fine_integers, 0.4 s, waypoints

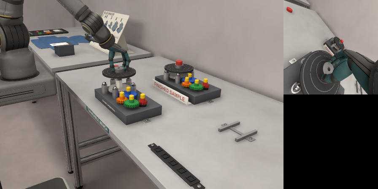R 413 -195 144, 1 -3 -100, 100 5 1, 34, tips 13 14 104, 18 60 105, 4 60 106. Base. Camera -36 -1094 457, 48 78 -40, 85 -53 0
41296,-19525,14401,21469,22593,-181,3394,1326,1361,10438,1834,6037,10492,355,5993,10586,0,0,0

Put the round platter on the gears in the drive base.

41178,-19365,13631,21464,22593,-183,1926,1340,3147,10052,1773,5217,10299,355,4993,10186,4,-2,0
